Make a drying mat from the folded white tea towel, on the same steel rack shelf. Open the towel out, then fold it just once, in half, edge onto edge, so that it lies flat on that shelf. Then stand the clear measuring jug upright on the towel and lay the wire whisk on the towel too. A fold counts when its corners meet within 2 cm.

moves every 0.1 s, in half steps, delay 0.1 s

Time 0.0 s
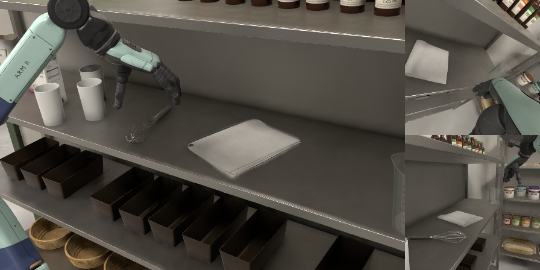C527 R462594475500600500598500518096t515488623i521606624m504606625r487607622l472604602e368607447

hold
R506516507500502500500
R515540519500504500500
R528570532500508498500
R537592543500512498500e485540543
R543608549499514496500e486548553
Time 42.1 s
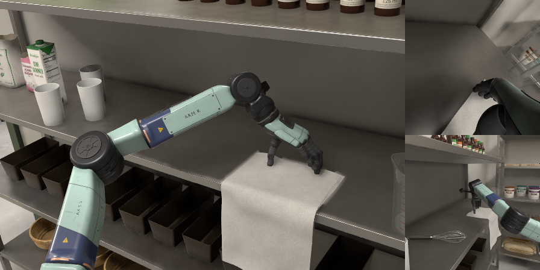C527 R545657507501600498596498471096t513490622i521606624m502606625r487607621l472603603e427635488

R567512609t506502501
R561512599
R550514583
R534514556
hold
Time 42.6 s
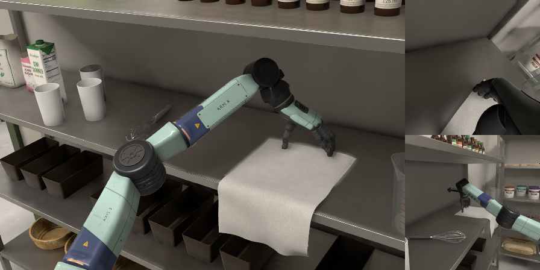C527 R557657526502600498596498471096t516488623i521606624m504607625r487607621l472603603e452640484

Rm502498500
R504514509502500501500t502503500
hold
hold
Rm501498501
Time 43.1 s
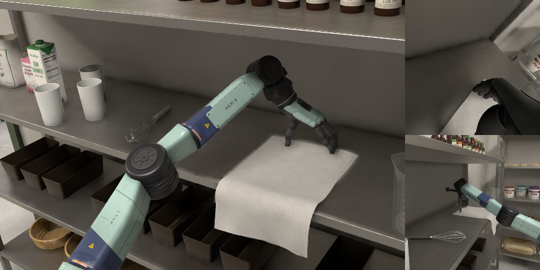C527 R558657528501600499596498470096t517490622i521606624m505607625r487607621l472603603e459641480

hold
Rt501502501m501497502
hold
hold
hold
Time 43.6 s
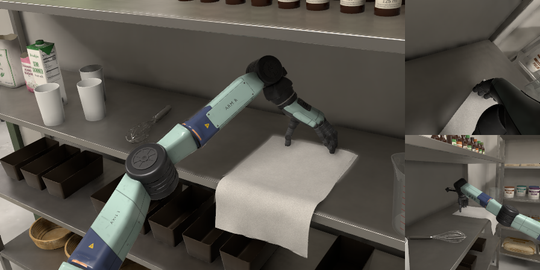C527 R558657528502600499595498470096t516490623i521606624m504607625r487607621l472603603e459641480

Rt500502500
hold
hold
R500514502t500503501m501497501
Rt500502501
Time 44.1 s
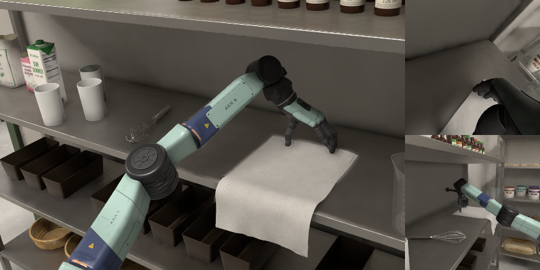C527 R558657529502600499595498470096t516490622i521606624m504607625r487607621l472603603e459641480

hold
Rm500497501
hold
Rt499502500
hold
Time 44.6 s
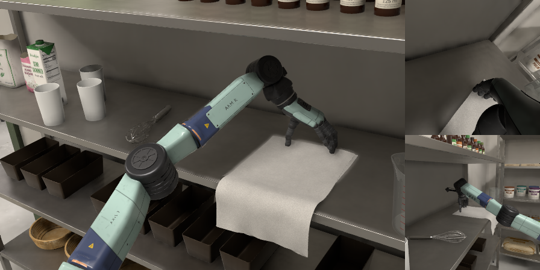C527 R558657528502600499595498470096t516490623i521606624m504607625r487607621l472603603e459641480

Rm500496501
hold
Rt499502501
hold
hold
Rt498502500
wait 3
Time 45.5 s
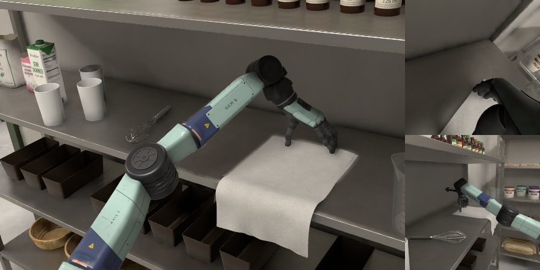C527 R558657529502600499596498470096t515490623i521606624m504607625r487607621l472603603e459641480

Rt499502500
Rm500495501
Rt499503501
hold
hold
hold
Rt499502500
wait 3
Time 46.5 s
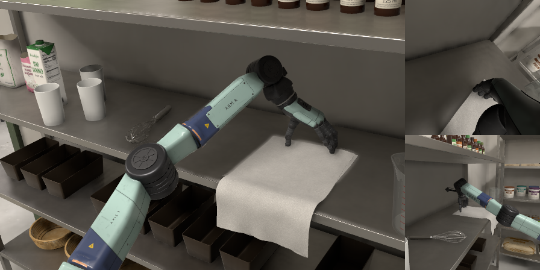C527 R558657529502600499596498471096t515491622i521606624m504607625r487607621l472603603e459641480

hold
hold
Rt500502501m500495502
hold
hold
hold
Rt500502500m500495501
hold
hold
hold
Rt500502501
Rt500503501
Rt500503501
hold
Rt500502500
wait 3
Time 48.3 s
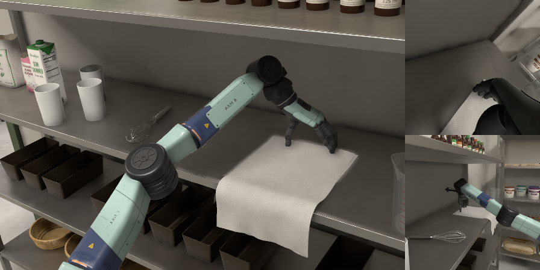C527 R558657529502600499596498471096t515491622i521606624m504607625r487607621l472603603e459641480

Rm500494501
hold
hold
hold
hold
Rm500495502
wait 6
Rt501502501
hold
Rt501502501m500495501
hold
R503512503504500501500
R511512510512498497500
R520510516521498495500m500496501
R530510524527498492500
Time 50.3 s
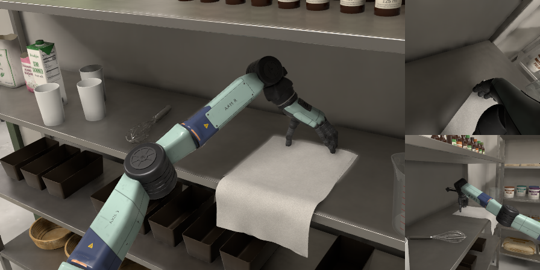C527 R559657529503600502596498471096t515490623i521606624m503604625r487607621l472603603e458641481

R538508528531498491500
R541506533532498488500m502499501
R544504537532498486500m502500501
R545502541532498486500
R547498540531498484500m501501500
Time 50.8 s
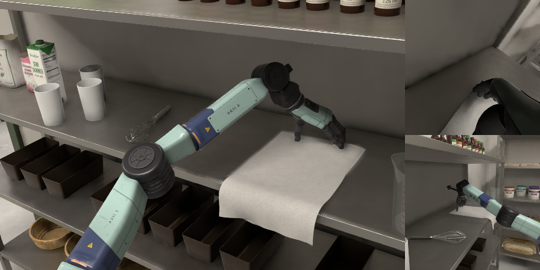C527 R566656535511597521596495471096t516491623i521606624m505604626r487607621l472603603e457641481

R547494540531498484500m500501500
R545492541529498483500
R545490541529498483500m499502499
R539492534523498486500t500498500
R526494523t499496500
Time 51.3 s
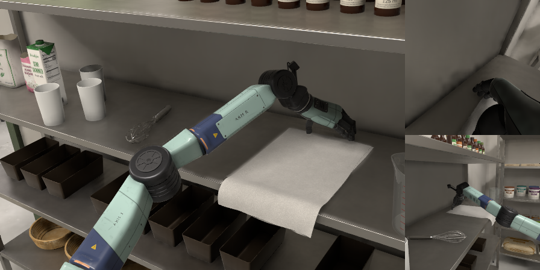C527 R576655544520590539595491471096t516492623i521606624m505606626r487607621l472603603e461643480

hold
hold
R500500502502500500500
hold
hold
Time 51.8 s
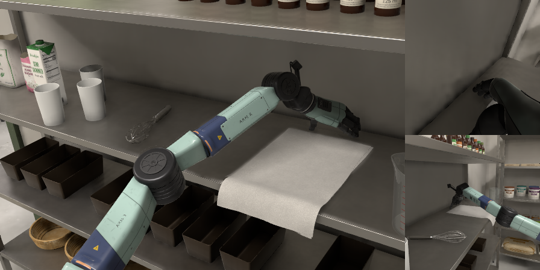C527 R578654546522587544595490471096t515488623i521606624m504606625r487607621l472603603e463644479

hold
hold
hold
hold
hold
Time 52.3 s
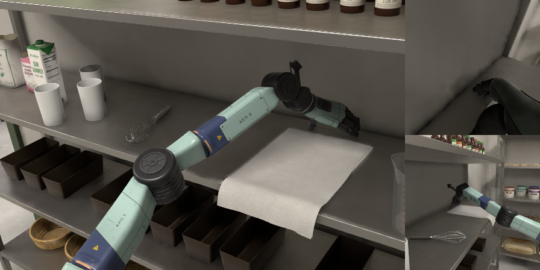C527 R578654546522587544595490471096t515488623i521606624m504606625r487607621l472603603e463644479

hold
hold
hold
hold
hold
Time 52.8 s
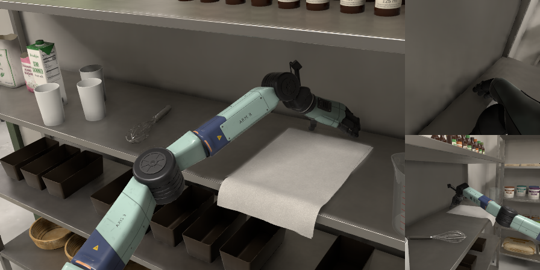C527 R578654546522587544595490471096t515488623i521606624m504606625r487607621l472603603e463644479

R491484488493492504500
R482470476483486506500
R469460456475476508500
R458464444469472509500
R447476434465466508500
R444488429463464507500
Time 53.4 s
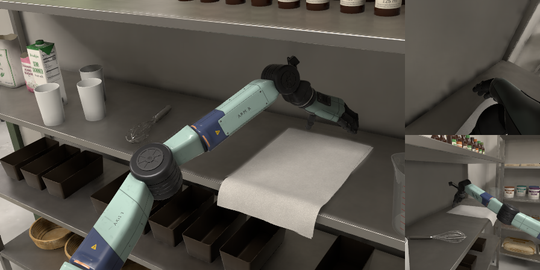C527 R574649540515592536598491482096t515488623i521606624m504606625r487607621l472603603e461639478

R441498426463464507500
R441502426463464507500
R442502428465464506500
R445504431466466506500
R453512441472472505500
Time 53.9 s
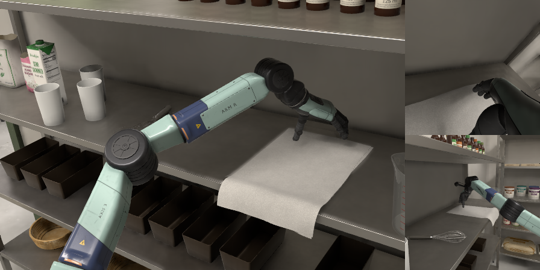C527 R562649526505599515600494508096t515488623i521606624m504606625r487607621l472603603e448630480

R463526455476478504500
R477538471484486502500
R486542485
R495532495
R498520499
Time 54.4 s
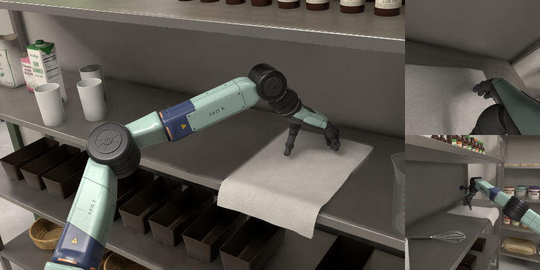C527 R555653516502600501597498523096t515488623i521606624m504606625r487607621l472603603e439626480

hold
hold
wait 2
R502504500
R502510500
R502516500
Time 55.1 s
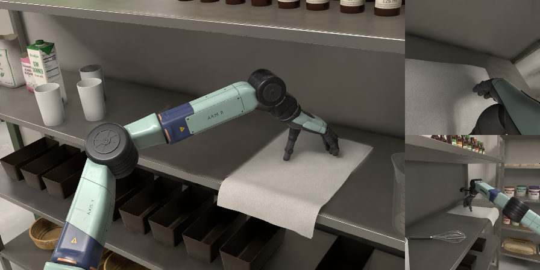C527 R555656516502600501597498523096t515488623i521606624m504606625r487607621l472603603e438626481

R500518500
R498518500
R498518500
hold
Rm500499501
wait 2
R506516509
R520516524499498502500
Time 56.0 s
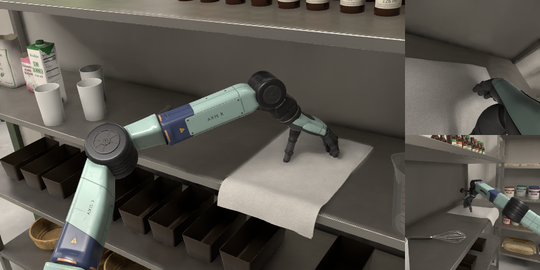C527 R555657516502600501597498523096t515487623i521606624m504607625r487607621l472603603e438627481

R532514538m500499501
R538514548499496502500t501503501
R541514550t502504501
R540514548501496504500
R534514539
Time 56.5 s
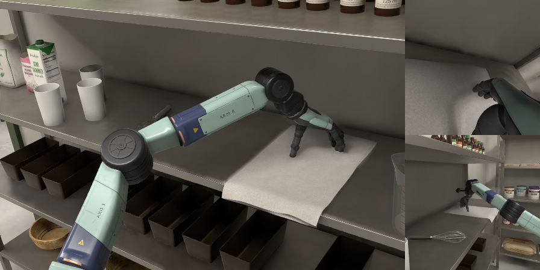C527 R561657523502600500597498524096t514486622i521606624m503606625r487607621l472603603e446631481

R523514525t502504501
Rm502500501
hold
Rt502503501
Rt502503501
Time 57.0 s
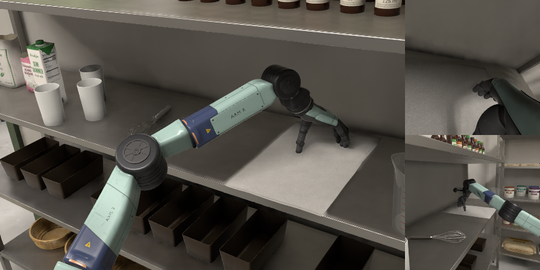C527 R565657527502600500597498525096t515488623i521606624m504607625r487607621l472603603e454634479

hold
hold
Rt502504501
hold
hold
Rm502499501
hold
hold
Rt501503500m501498501
hold
Rt500502500
Rm501497501
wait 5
Rm501497501
hold
Rt499502500
Rm500496501
Rt499502501
Rt499503501
Rt499503501m501496502
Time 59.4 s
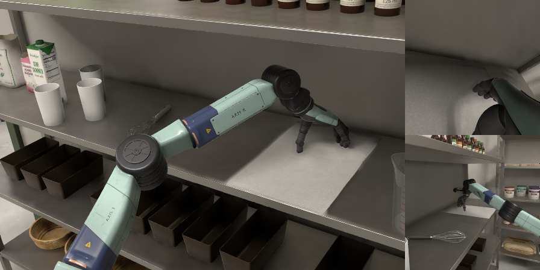C527 R565657527502600500597498525096t516490623i521606624m504607625r487607621l472603603e455634479

Rt499502501
Rt499502500
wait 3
Rt500502501
Rm501495501
hold
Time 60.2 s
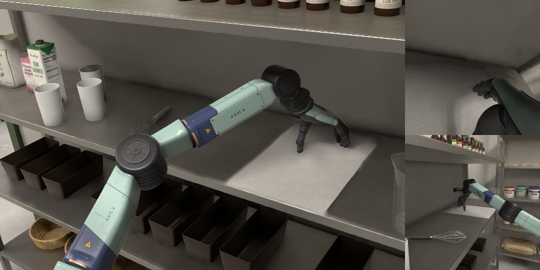C527 R565657527502600500597498525096t515491623i521606624m504607626r487607621l472603603e454634479

hold
Rt500501500
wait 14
Rm501495500
hold
Rm501495501
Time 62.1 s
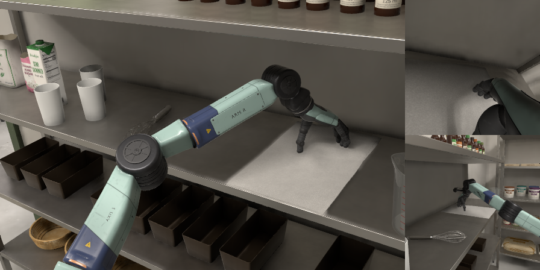C527 R565657527502600500597498525096t515491623i521606624m504606625r487607621l472603603e455634479

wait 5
Rm500496502
hold
hold
hold
hold
Rm500497501
R498514500499500504500
hold
hold
Rt501501500
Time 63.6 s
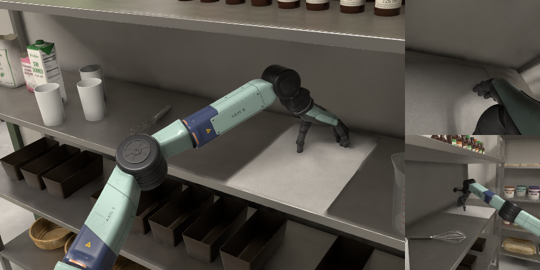C527 R565657527502600500597498525096t515491623i521606624m504606625r487607621l472603603e455634479

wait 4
R500486498t501504502i500497501m501495501r500497500l500498501
R500462490499496504500t500512503i500484502m500487501r500488500l500490505
R496448456501484504500t500511502m500488500r500488500l500490505
R489450418500472502500t499506500i500489500m500490499r500488500l500495502
R481468387502460501500t499502499m500496499r500495500l500497501
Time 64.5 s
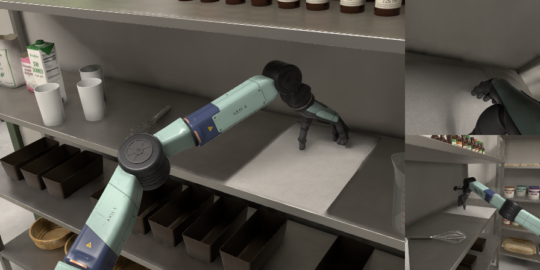C527 R565653526501600500596499527079t516500625i521592626m504596626r487597622l472595607e456632477

R478484374500454500500t500502500m500495500r500496500
R476494366500452500500t501514500i500493500m500496500
R476496364500452500500t500501500i500499500m500499500
R476498364500452500500t500499500i500501500m500499500
R478496363502452500500
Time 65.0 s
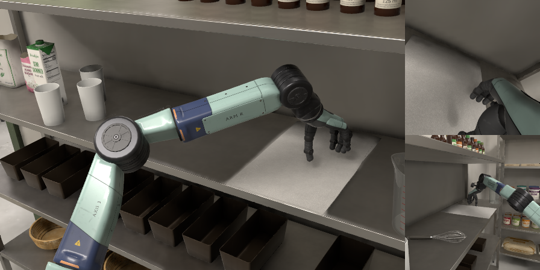C527 R561649502500600501584499554062t516510625i521586625m504589625r488590621l473589609e447616469

R479496367502452500500
R481496375502456500500
R481496394500462500500
R485498413500468500500
R491498445
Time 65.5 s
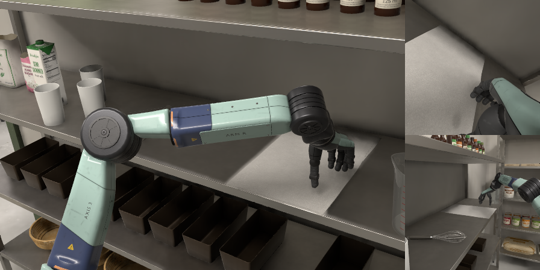C527 R557648477501600502564498577069t515504625i521589625m504589625r488590621l473589609e446604455

hold
R498500490
hold
hold
hold
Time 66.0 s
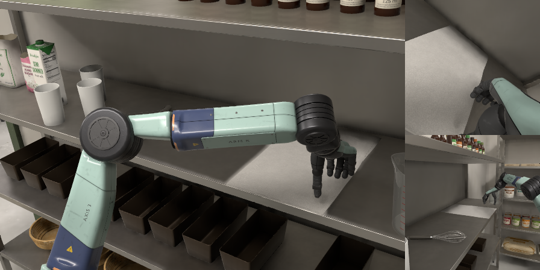C527 R555648470500600502557498582069t515504625i521589625m504589625r488590621l473589609e448602452

R498518500498500500500
R496536501
R494546501
R496544501498500500500
R498530500
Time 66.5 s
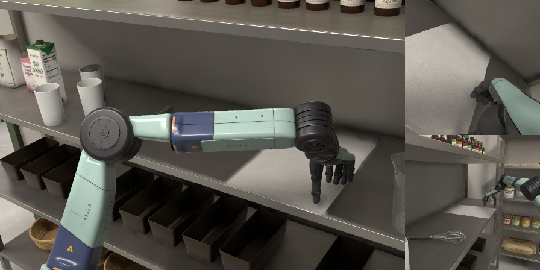C527 R555653470500600501557499582069t515504625i521589625m504589625r488590621l473589609e447603453

hold
hold
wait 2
R500502500
R500506500
R500512500
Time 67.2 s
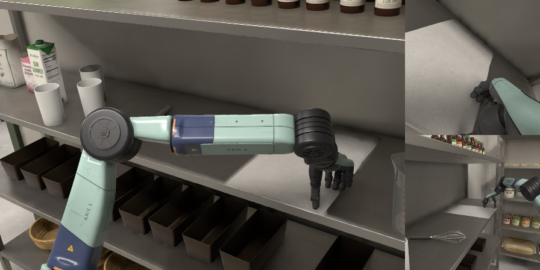C527 R555656470500600500557500582069t515504625i521589625m504589625r488590621l473589609e447603454

R500514500
R500516500m500501500
hold
R500512500
hold
R500512500500500500500
hold
Ri499501500m500501501
hold
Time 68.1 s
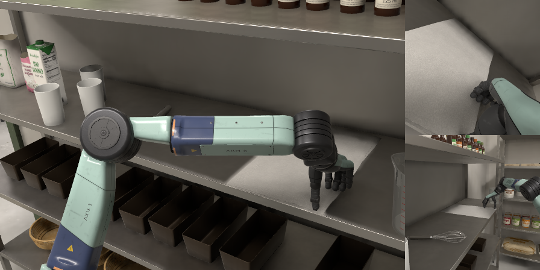C527 R555656470501600500557499582070t515504625i521589625m504589625r488590621l473589609e447603454

hold
Rt500505499i500495500m500495500r500495500l499497500
R500510500t500505500l499497500
Ri500495500r500495500l499498500
R500508500t500507500i500494500m500495500r500495500l499501499
Rt500506500m500495500r500495500l499503498
Rt500506500i500494500r500495500l499506498
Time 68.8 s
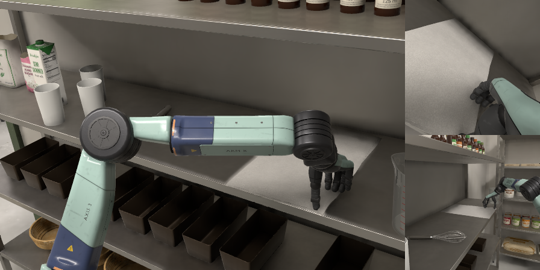C527 R555656470501600501557499582062t515507624i521584625m504584625r488583621l473582611e447603454

Rt500506500i500495500m500495500r500495500l499508498
R500510500i500495500r500495500
Rt500506500i500495500m500496500r500495500
Rt500506500i500495500m500496500r500495500
Rm500496500r500495500
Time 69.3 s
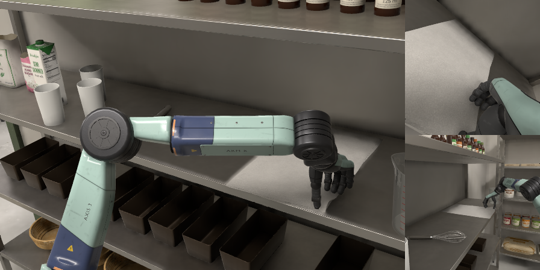C527 R555656470501600501557499582054t515510624i521580625m504579625r488576622l472590609e447603454

R500508500m500496500r500495500
Rt500502500i501500500m500496500r500495500
Rm500496500r500495500
R498510500m500496500r500495500
Rt501510500i500496500m500499500r500504500
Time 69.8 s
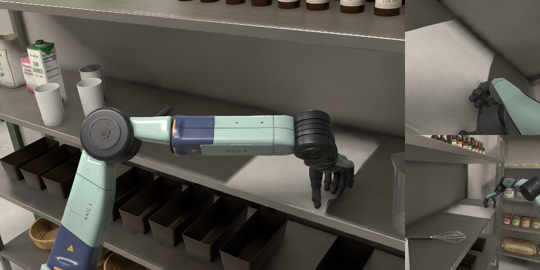C527 R555656470501600501557499582052t515510624i521580625m504574625r488568622l472590609e447603454

Rt502526497i499487499m500495499r500505500l500499500
Rt503541490i499479496m500491497
R500508500t504542487i499477495m500489497r500499500l500498501
R500508500t503529488i500479495m500488498r500493500l500497501
Rt502514494i500486496m500489498r500490500
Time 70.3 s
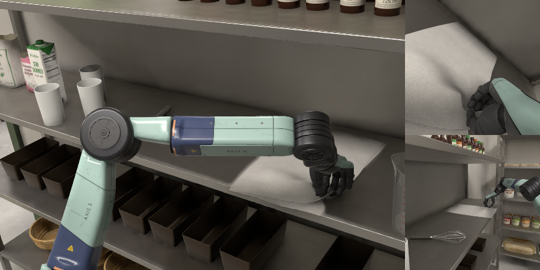C527 R555657470501600501557499582000t517547616i520561622m504564622r488571622l472589609e447603454

R502506501i500486496m500490498r500491500l500499500
R502508501t502514494i500485496m500490498r500493500
Rt502515493i499484495m501489497r500495500
R500510502t502516492r500496500l500499500
Rt502518491i499483494m501488496r500496500
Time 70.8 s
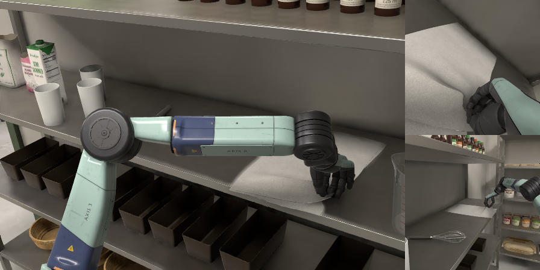C527 R555657471501600501557499582000t517547618i521559624m504560624r488559622l472587610e447603454

R500510502
R501510504t502519490i500483493r500498500
Rt502520490i499482493m500488495r500498500
Rm500488495
R501510504t502521489r500498500
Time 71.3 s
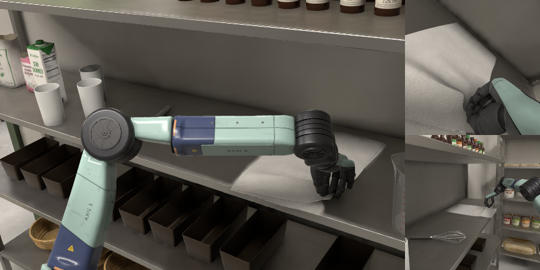C527 R555656471501600501557499582000t517546619i520558624m504558625r488554622l472585610e447604454

Rt502522489i500481492m500487495r500498500
Rt503522488
R501510504t503523488m501487494
Ri496482492m502486493r500498500
R502510501t503524487
R500510502i496482492
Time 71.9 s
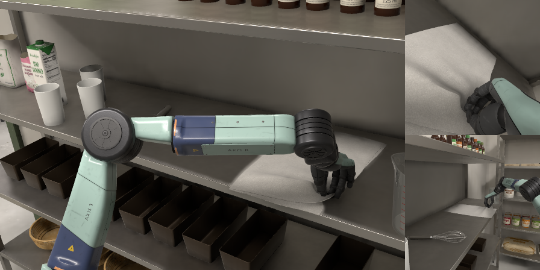C527 R556656471501600501557499582000t517546620i524556624m504557626r488552622l472585610e448604454

R500510502
R500510502
R500510502t504524487m499484493r500499500
Ri495488494
R502508501i495490495
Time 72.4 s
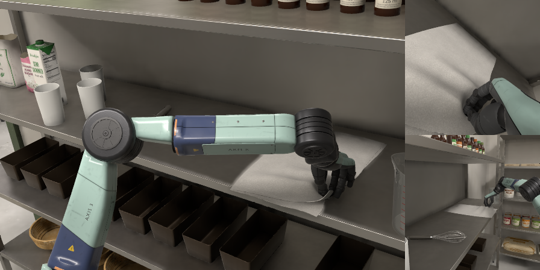C527 R556656472501600501557499582000t516551618i525548622m505558627r488551622l472585610e448604454

Ri495491496m502483493r500498500
hold
Rt506519489i498488494
Ri500487494r500499500
Rr500499500
Rt507520488m505483492
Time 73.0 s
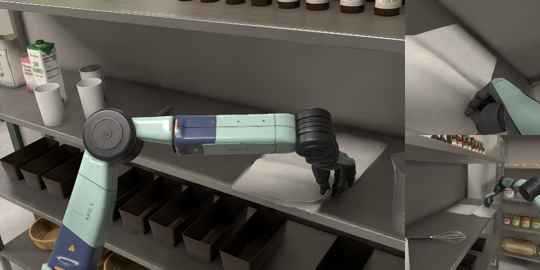C527 R556656472501600501557499582000t512553618i520546622m500556627r488548622l472585610e448604454

Rr500499500
R496496501501500498500i500487493
R488476503506500492500
R483458506510500489500
R481444507513500487500t508521487
R485452508509500487500
R491468504506500492500
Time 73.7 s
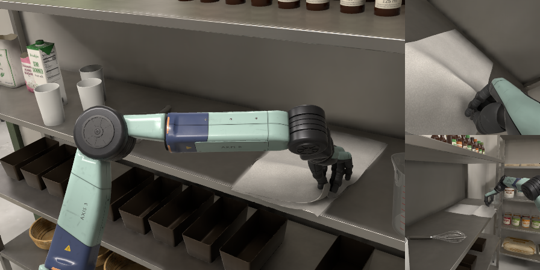C527 R554651473506600505557493582000t512553618i520546622m500556627r488547622l472585610e444601453

hold
hold
hold
hold
R480480509504502493500
R457458516506502484500
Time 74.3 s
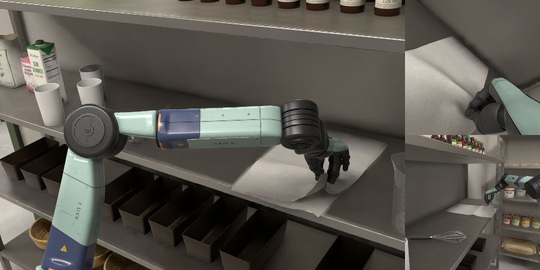C527 R553647473509599508556489582000t512553618i520546622m500556627r488547622l472585610e441599451

R428430527510504475500
R415418533511504471500
R415424533510504471500e377444406
R423438531509504475500e399450386
R431450529508504480500m505482491e419458377
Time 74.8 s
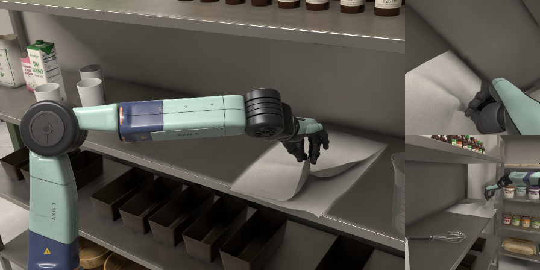C527 R542635479524596513556475579000t512553618i520546622m500556627r488547622l472585610e422591442

R435460528506504482500e438468385
R437472529503504485500e447480408
R440482533501504487500e449490442
R440486535499502488500
R450488530500502490500
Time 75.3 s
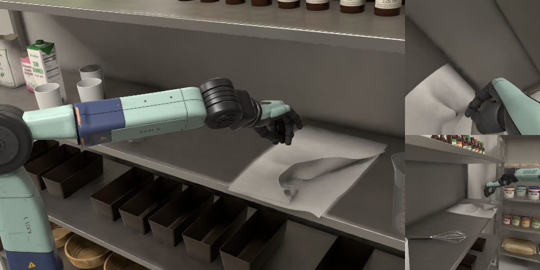C527 R529628484536592515554466577000t511553618i520545622m510557628r488547622l472585610e408585422

R465492519m495482491r500504500
hold
Rm497482490
Rt508516491i500491496m501483491
Rt507509496i501495499m501486493
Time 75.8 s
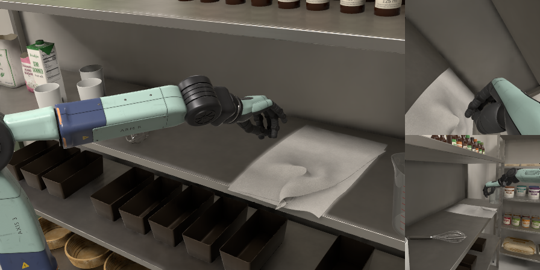C527 R523626488540590515554464576000t510554617i520544621m503557629r488551622l472585610e401586423

Rt505502500i502499501m500488494l500501500
R504502499t505498501i502502501m499490495r500501500
R514508497499504506500t504485504i501513504m500503498r499510501l500503499
R525514494498506511500t502465506i501533505m500522499r499528502l500504499
R533520492497508515500t500457505i501541504m500534500r499537500l501502500
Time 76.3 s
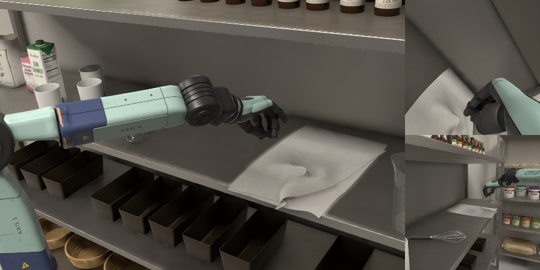C527 R524626488540591515554464576000t511550619i522547624m504556628r487553622l472587610e402586423

R537520491498510517500t501464502i500527501m500523499r499526499
R537522491498510517500i499516497m500514497r501512498l500502500
R537522491498510517500i499506498r501505499l500502499
R537524491498510517500t501497500r501503499
R537524491498510517500t501499500i499501499
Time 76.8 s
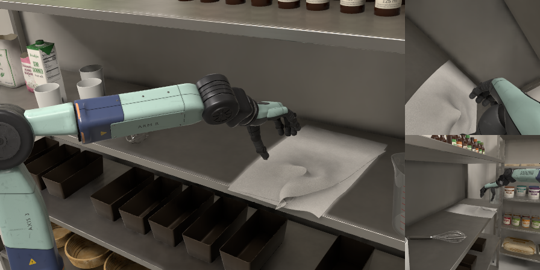C527 R530630486531595511562471573068t514505624i522588626m504588625r487588622l472590609e409586428

R539524491498510517500l500499500
R539524491498510517500
R539524491498510517500l500499501
R538524489498510517500
R539522491498510517500
